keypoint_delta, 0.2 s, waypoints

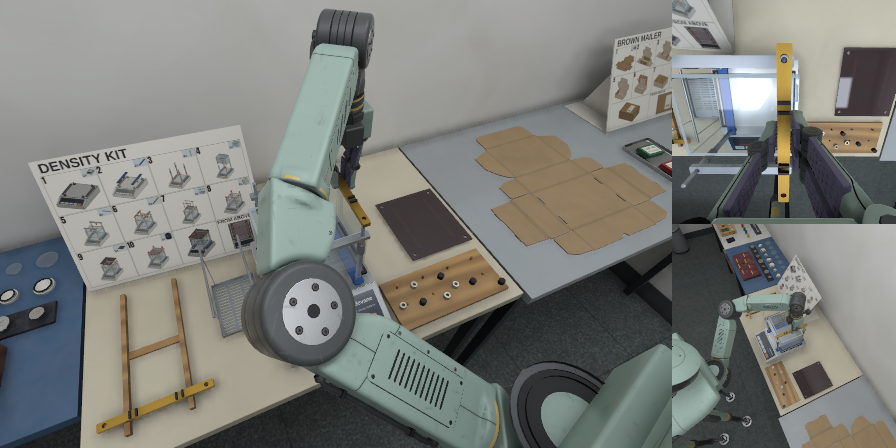R 16 441 494, 0 100 0, 92 0 39, 14. Base. Camera 1542, 1 76 65, 100 -1 0

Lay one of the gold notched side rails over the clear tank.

R500504499513500507487500497 B500500500
